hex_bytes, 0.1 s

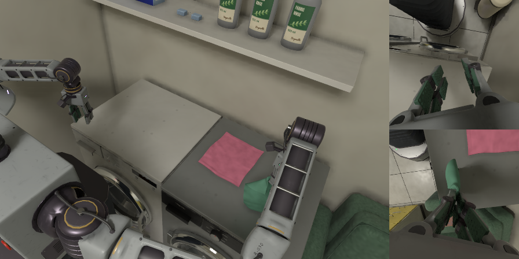R 323 675 455, 0 100 0, 84 0 54, 6. L -432 763 814, 1 100 0, -99 1 12, 44. Camera 1788, 5 70 71, 100 -7 0

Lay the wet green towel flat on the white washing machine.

8927727877FA8028F5F7682A8898198008027CF9E6
